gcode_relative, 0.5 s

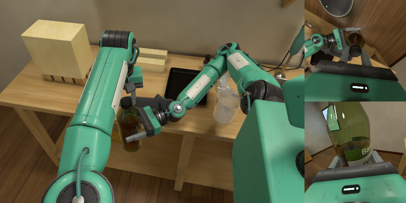R 505 -211 230, 82 57 0, 57 -82 0, 80. L 491 -222 376, 0 0 -100, 94 35 0, 36. Camera 313 222 893, 14 -66 -74, -98 -20 -1

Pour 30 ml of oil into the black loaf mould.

T1 G91 G1 X0.0 Y0.0 Z0.0 A0.0 B0.0 C0.0 S70.5
T2 G91 G1 X0.3 Y0.9 Z0.3 A-0.2 B-0.2 C12.3 S26.5
